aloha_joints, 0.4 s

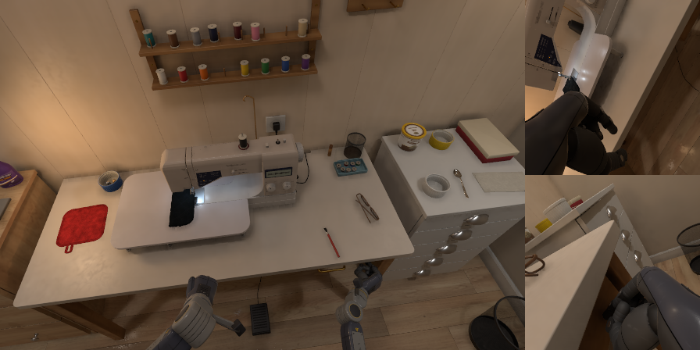R joints 8 23 2 64 -67 -37 150, 660 -406 658, 93 -10 -36, -10 -99 0, 0, tips 21 44 80, 17 48 124, 6 44 74, -10 40 66, -22 39 60. L joints 33 80 -60 101 48 -105 24, 524 172 889, 4 35 -94, -95 29 7, 12, tips 15 -28 125, 15 -66 126, 6 -44 74, -10 -40 66, -22 -39 60. Torso joints 381. Base. Camera 247 1 1749, 64 -5 -77, -12 -99 -4
[0.583, 1.405, -1.050, 1.764, 0.839, -1.827, 0.425, 0.13, 0.015, -0.028, 0.125, 0.015, -0.066, 0.126, 0.006, -0.044, 0.074, -0.010, -0.040, 0.066, -0.022, -0.039, 0.060, 0.138, 0.399, 0.031, 1.117, -1.166, -0.649, 2.612, 0.00, 0.021, 0.044, 0.080, 0.017, 0.048, 0.124, 0.006, 0.044, 0.074, -0.010, 0.040, 0.066, -0.022, 0.039, 0.060, 0.381, 0.000, 0.000, 0.000]

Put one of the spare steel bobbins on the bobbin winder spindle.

[0.582, 1.405, -1.050, 1.764, 0.839, -1.826, 0.425, 0.13, 0.016, -0.028, 0.125, 0.015, -0.066, 0.126, 0.006, -0.044, 0.074, -0.010, -0.040, 0.066, -0.021, -0.039, 0.060, 0.139, 0.394, 0.031, 1.126, -1.157, -0.644, 2.600, 0.00, 0.021, 0.044, 0.080, 0.016, 0.050, 0.125, 0.006, 0.044, 0.074, -0.010, 0.040, 0.066, -0.022, 0.039, 0.060, 0.381, 0.000, 0.000, 0.001]
